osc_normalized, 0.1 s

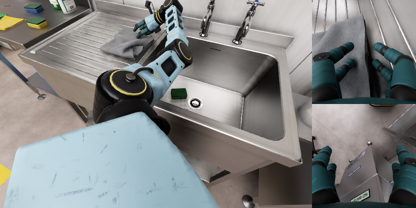R 418 -242 1033, 0 0 -100, 0 100 0, 112, tips 19 -66 131, 19 66 131, -19 66 131, -19 -66 131. L 256 812 928, -57 53 -63, 79 55 -26, 35, tips 18 25 131, 19 -26 131, -19 -26 131, -19 25 131. Camera 78 70 1302, 20 56 -80, 94 -34 0

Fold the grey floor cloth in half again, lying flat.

[0.000, 0.000, 0.000, 0.000, 0.000, 0.000, -1.00, 0.000, 0.000, 0.000, 0.000, 0.000, 0.000, 0.000, 0.000, 0.000, 0.000, 0.000, 0.000, 0.000, -0.001, -0.010, 0.000, 0.000, 0.000, 0.44, 0.000, -0.015, -0.003, 0.000, 0.021, 0.000, 0.000, 0.011, -0.004, 0.000, -0.022, -0.004]
